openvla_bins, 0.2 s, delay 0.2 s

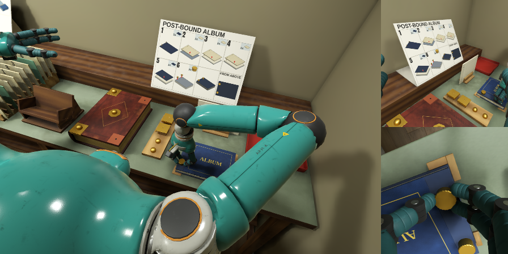R -32 127 753, -7 69 72, -83 -45 34, 15, tips 0 -18 145, 12 15 146, -12 15 146. L -416 -251 602, 91 -19 37, 39 67 -64, 126, tips 0 75 145, 12 -74 147, -12 -74 147. Base. Camera 676, 7 -69 -72

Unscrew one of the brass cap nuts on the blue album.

128 128 128 126 143 143 30 128 120 130 128 133 130 128 135 130 128 128 128 128 128 128 255 128 128 128 128 128 128 128 128 128 128 128 128
